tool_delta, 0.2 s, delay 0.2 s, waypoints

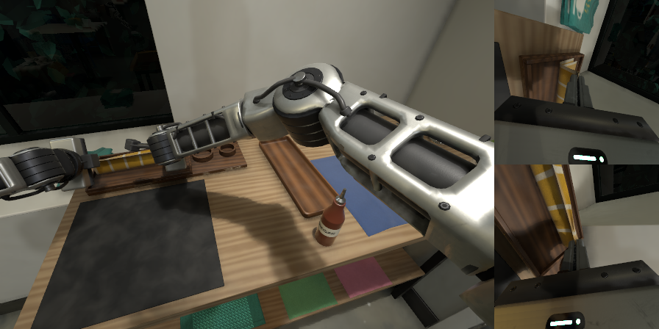R -206 370 516, -22 57 79, -16 -82 55, 2. L -410 365 447, -22 57 79, -16 -82 55, 2. Base. Camera 1238, 0 64 77, 100 0 0

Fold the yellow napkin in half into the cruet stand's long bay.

R499479496501500500498 L499479496500500500498 B500500500
